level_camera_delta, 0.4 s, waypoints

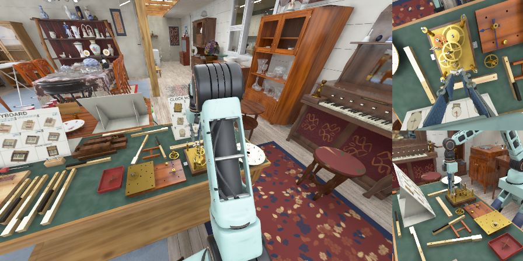R 0 480 601, 0 100 0, -95 1 -31, 22. Base. Camera 603, 0 58 81, 100 0 0

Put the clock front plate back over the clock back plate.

R500427502 B500500500
